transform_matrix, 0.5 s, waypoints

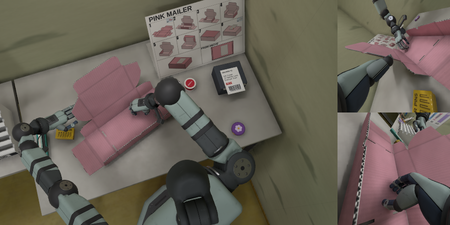R 495 -158 815, 0 0 -100, 71 70 0, 33, tips 13 17 105, 18 62 106, 4 62 106, -10 63 102. L 628 96 885, -2 -27 -96, 3 96 -27, 36, tips 45 -74 62, 19 -120 82, 4 -126 89, -15 -119 85. Base. Camera 75 55 2143, 24 -22 -95, -66 -75 0
right matrix: -0.703 0.711 0.003 0.495 0.711 0.703 -0.002 -0.158 -0.003 0.000 -1.000 0.815; gripper: 0.033; thumb: 0.013 0.017 0.105; index: 0.018 0.062 0.106; middle: 0.004 0.062 0.106; ring: -0.010 0.063 0.102
left matrix: -0.999 0.034 -0.017 0.628 0.037 0.962 -0.272 0.096 0.007 -0.272 -0.962 0.885; gripper: 0.036; thumb: 0.045 -0.074 0.062; index: 0.019 -0.120 0.082; middle: 0.004 -0.126 0.089; ring: -0.015 -0.119 0.085
base: 0.000 0.000 0.000

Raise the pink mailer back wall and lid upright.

right matrix: -0.646 0.762 -0.032 0.488 0.763 0.646 -0.025 -0.185 0.001 -0.041 -0.999 0.818; gripper: 0.048; thumb: 0.012 0.010 0.105; index: 0.018 0.075 0.105; middle: 0.004 0.072 0.106; ring: -0.010 0.069 0.102
left matrix: -0.999 0.034 -0.017 0.630 0.038 0.962 -0.271 0.096 0.007 -0.272 -0.962 0.883; gripper: 0.037; thumb: 0.045 -0.074 0.061; index: 0.021 -0.123 0.079; middle: 0.004 -0.126 0.088
